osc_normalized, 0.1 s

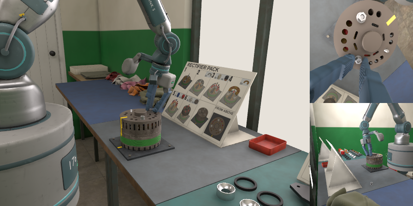R 406 247 133, -21 15 -97, -77 59 26, 17. Camera 328 -631 399, 10 96 -27, 99 -11 0

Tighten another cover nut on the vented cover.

[-0.005, -0.001, 0.000, 0.001, 0.002, 0.110, 0.63]
